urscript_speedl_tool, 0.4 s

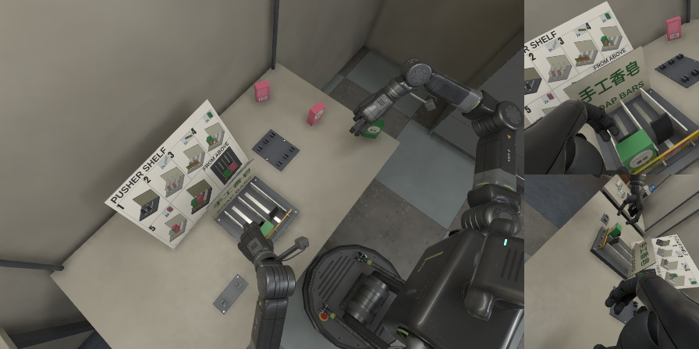R 340 826 505, -19 98 5, -74 -11 -66, 50, tips 15 14 125, 24 79 126, 6 80 125, -10 41 66, -22 39 59. L 1 851 139, 15 96 22, 68 6 -73, 40, tips 15 -18 124, 24 -73 125, 6 -74 125, -10 -41 61, -21 -40 55. Base. Camera 995, 0 93 37, 100 0 0

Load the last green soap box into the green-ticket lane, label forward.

speedl(in_tool([0.016, -0.118, 0.017, 0.09, 0.32, -0.59]), a=5) # right
rq_move(122) # right
set_thumb([0.000, 0.000, 0.000]) # right
set_index([0.000, 0.000, 0.000]) # right
set_middle([0.000, 0.000, 0.000]) # right
set_ring([0.000, 0.000, 0.000]) # right
set_little([0.000, 0.000, 0.000]) # right
speedl(in_tool([-0.075, 0.064, -0.065, 0.19, -0.28, 0.59]), a=5) # left
rq_move(150) # left
set_thumb([0.000, -0.003, 0.000]) # left
set_index([0.000, 0.000, 0.000]) # left
set_middle([0.000, 0.000, 0.000]) # left
set_ring([0.000, 0.000, 0.003]) # left
set_little([0.000, 0.000, 0.004]) # left
set_base([0.000, 0.000, 0.000])
